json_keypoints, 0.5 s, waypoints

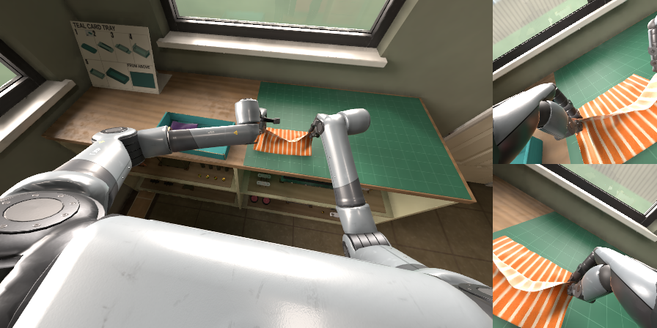R 620 -184 877, 1 18 -98, 100 1 1, 0, tips 16 39 124, 24 51 125, 6 50 125, -13 48 121. L 609 27 879, 2 -17 -99, -100 0 -2, 0, tips 17 -39 124, 24 -51 125, 6 -49 125, -13 -48 121. Base. Head 10 60. Camera 116 11 1422, 49 9 -87, 17 -98 0
{"right": {"points": [619.3, -205.2, 994.7, 610.3, -184.2, 876.5, 630.3, -184.1, 876.7], "thumb": [16.4, 39.4, 124.1], "index": [23.8, 50.8, 125.0], "middle": [5.6, 50.0, 125.3], "ring": [-12.6, 47.8, 121.3]}, "left": {"points": [606.5, 47.5, 996.9, 599.4, 27.0, 878.5, 619.4, 27.1, 879.0], "thumb": [16.6, -38.8, 123.9], "index": [23.8, -51.3, 125.2], "middle": [5.6, -48.8, 125.5], "ring": [-12.6, -47.8, 121.0]}, "base": [0.0, 0.0, 0.000], "head": [0.175, 1.048]}

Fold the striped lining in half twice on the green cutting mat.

{"right": {"points": [658.5, -205.5, 974.8, 637.9, -185.0, 857.9, 657.8, -184.9, 856.1], "thumb": [18.5, 53.6, 119.6], "index": [22.7, 40.8, 121.7], "middle": [5.6, 45.5, 123.0], "ring": [-12.2, 47.8, 121.3]}, "left": {"points": [646.4, 48.7, 977.3, 626.6, 28.6, 860.2, 646.5, 28.7, 858.5], "thumb": [18.4, -51.9, 119.8], "index": [22.8, -42.0, 121.1], "middle": [5.6, -43.9, 123.1], "ring": [-13.1, -47.7, 121.0]}, "base": [-0.1, 0.0, 0.000], "head": [0.172, 1.046]}
